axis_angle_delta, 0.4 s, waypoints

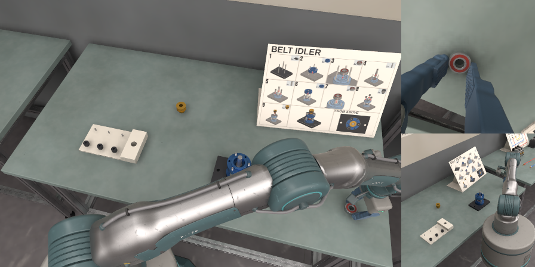R 431 -607 18, 9 5 -99, 92 37 10, 34. Base. Camera -24 -268 938, 53 17 -83, 27 -96 -3

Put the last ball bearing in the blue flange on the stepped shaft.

position: 0.5 7.0 5.5; rotation: -0.02 -0.01 -1.00 5.6; gripper: 2.8
